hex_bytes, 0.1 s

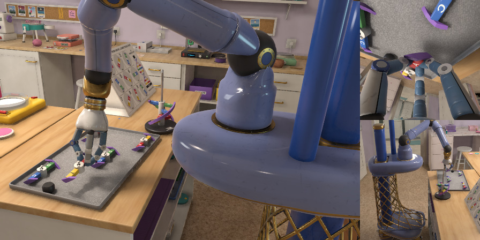R -241 443 751, -10 96 -27, 94 0 -34, 6, tips 0 -22 146, 5 2 146, -5 2 146. Base. Camera 1270, 2 38 93, 100 -4 0

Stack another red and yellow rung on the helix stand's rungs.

8758077637E67FF7AEDDD800800800800800800800800800800800800
